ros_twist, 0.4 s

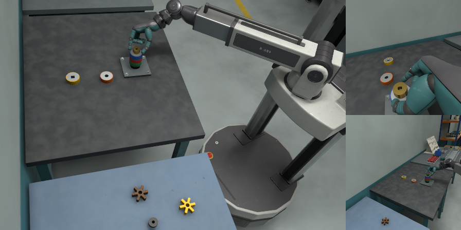R 560 -492 107, 52 49 -70, 69 -72 1, 23, tips 15 18 122, 15 76 123, 6 36 86, -8 31 78, -18 32 70. Base. Camera 1112 387 1015, -43 -44 -78, -83 54 15

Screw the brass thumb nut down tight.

twist: {linear: {x: 0.002, y: 0.000, z: 0.001}, angular: {x: 0.00, y: 0.02, z: 0.25}}
gripper: {position: 0.023}
thumb: {thumb_x: 0.000, thumb_y: 0.000, thumb_z: 0.000}
index: {index_x: 0.000, index_y: 0.000, index_z: 0.000}
middle: {middle_x: 0.000, middle_y: 0.000, middle_z: 0.000}
ring: {ring_x: 0.000, ring_y: 0.000, ring_z: 0.000}
little: {little_x: 0.000, little_y: 0.000, little_z: 0.000}
cmd_vel: {linear: {x: 0.000, y: 0.000}, angular: {z: 0.000}}
